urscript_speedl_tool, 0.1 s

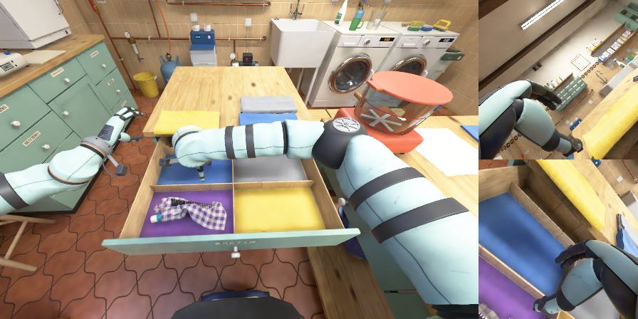R -109 440 319, -1 99 -14, 3 14 99, 61, tips 13 2 104, 18 76 105, 3 76 105. L -312 324 404, 22 57 79, -15 82 -55, 59, tips 13 -3 105, 18 -76 106, 3 -75 105. Base. Head -3 34. Camera 1240, 1 77 64, 100 -2 0

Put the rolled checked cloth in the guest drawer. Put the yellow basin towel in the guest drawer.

speedl(in_tool([0.004, 0.065, -0.033, -0.61, 0.07, -0.19]), a=5) # right
rq_move(60) # right
set_thumb([0.000, 0.000, 0.000]) # right
set_index([0.000, 0.000, 0.000]) # right
set_middle([0.000, 0.000, 0.000]) # right
speedl(in_tool([0.008, 0.031, 0.039, 0.00, 0.00, 0.00]), a=5) # left
rq_move(66) # left
set_thumb([0.000, 0.000, 0.000]) # left
set_index([0.000, 0.000, 0.000]) # left
set_middle([0.000, 0.000, 0.000]) # left
set_base([0.000, 0.000, 0.00])
set_head([0.00, 0.00])
